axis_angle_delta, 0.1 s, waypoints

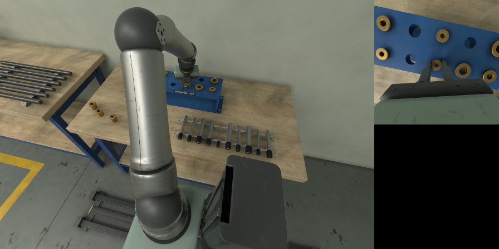R 119 -599 145, 8 -25 -96, -96 -29 0, 27. Base. Camera -50 78 728, 14 -58 -80, -97 -24 0

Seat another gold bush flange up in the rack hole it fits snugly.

position: 0.0 0.0 -0.1; rotation: 0.80 0.20 0.56 0.5; gripper: 3.8
